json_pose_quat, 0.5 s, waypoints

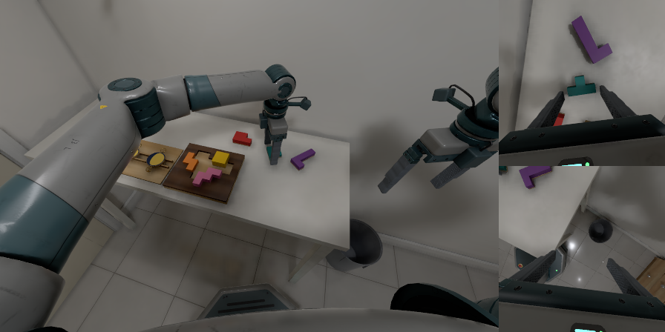R 358 -429 148, 0 0 -100, 0 -100 0, 128. L 606 -133 30, 0 0 -100, -100 -6 0, 89. Camera 130 -11 567, 61 -6 -79, -10 -100 0
{"right": {"position": [0.358, -0.429, 0.148], "rotation": [0.001, -1.000, 0.000, 0.001], "gripper": 0.128}, "left": {"position": [0.606, -0.133, 0.030], "rotation": [0.002, 0.727, -0.686, 0.001], "gripper": 0.089}}

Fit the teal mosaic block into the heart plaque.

{"left": {"position": [0.606, -0.132, 0.022]}}
